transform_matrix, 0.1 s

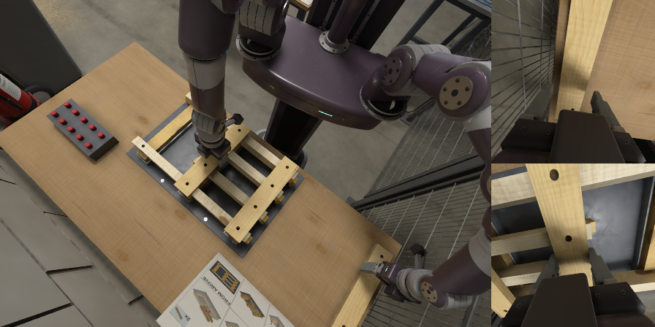R 361 -167 101, 0 0 -100, -20 -98 0, 57. L 445 439 49, 0 0 -100, -20 -98 0, 74. Base. Camera 582 7 768, -34 -11 -93, -47 88 7
right matrix: 0.979 -0.202 0.003 0.361 -0.202 -0.979 0.001 -0.167 0.003 -0.001 -1.000 0.101; gripper: 0.057
left matrix: 0.980 -0.198 0.001 0.445 -0.198 -0.980 0.001 0.439 0.001 -0.002 -1.000 0.049; gripper: 0.074
base: 0.000 0.000 0.000

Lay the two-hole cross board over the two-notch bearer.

right matrix: 0.980 -0.200 0.001 0.362 -0.200 -0.980 0.000 -0.167 0.001 0.000 -1.000 0.100; gripper: 0.047
left matrix: 0.980 -0.198 0.000 0.445 -0.198 -0.980 0.002 0.439 0.000 -0.002 -1.000 0.034
